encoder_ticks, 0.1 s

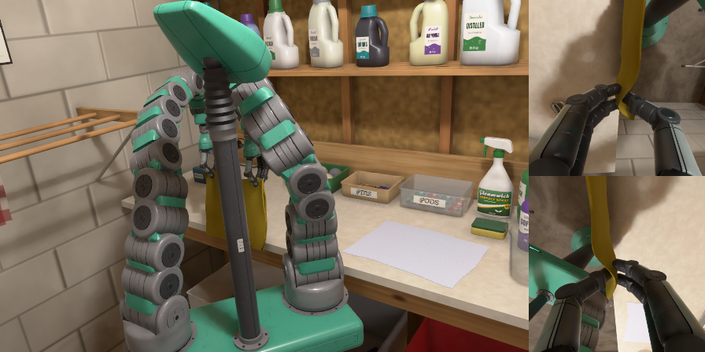R joints 7 -4 -14 27 28 29 40, 378 -172 207, 0 0 -100, 56 -83 0, 0, tips 0 -13 145, 12 2 146, -12 3 145. L joints -52 9 14 11 -23 35 -23, 544 -58 206, -8 1 -100, -56 83 6, 0, tips 0 14 144, 12 -2 145, -12 1 145. Camera -921 160 701, 91 -25 -34, -30 -95 -10
2130,2002,1884,2352,2368,2380,2508,0,0,-13,145,12,2,146,-12,3,145,1462,2154,2208,2179,1783,2450,1783,0,0,14,144,12,-2,145,-12,1,145

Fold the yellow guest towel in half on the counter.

2185,2016,1906,2344,2328,2372,2479,0,0,18,126,12,-21,132,-12,-19,132,1442,2186,2198,2140,1812,2468,1762,0,0,-15,128,12,20,133,-12,23,132
